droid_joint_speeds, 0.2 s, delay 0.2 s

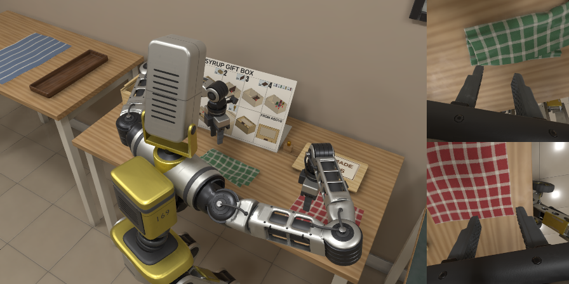R joints 124 72 -116 124 -78 90 -60, 346 -294 153, 0 0 -100, -94 -33 0, 50. L joints 94 44 -85 123 97 -96 64, 349 140 143, 0 0 -100, -25 -97 0, 40. Torso joints 350. Base. Camera -434 -689 1150, 50 54 -67, 73 -68 0

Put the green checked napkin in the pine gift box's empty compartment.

[0.00, 0.00, 0.00, 0.00, 0.00, 0.00, 0.00, 0.55, 0.00, -0.25, -0.01, -0.16, -0.01, 0.04, 0.73, 0.61, 0.000, 0.000, 0.000, 0.00]
